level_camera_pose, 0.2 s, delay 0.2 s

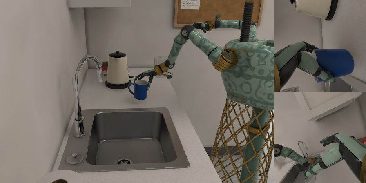R 363 260 1641, -33 26 -91, -94 -18 29, 81, tips 13 -10 103, 18 89 104, 3 90 105. L 25 540 1429, -49 77 -40, 76 16 -63, 73, tips 14 4 105, 18 -80 105, 3 -82 105. Camera 1566, 0 37 93, 100 0 0
R591565660467526409406482529081t500500500i500500500m500500500 L506635607451577460576516437073t500500500i500500500m500500500

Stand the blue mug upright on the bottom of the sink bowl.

R591565660467527410406482529081 L506635606451577460576516437058t499468501i499521500m501515500
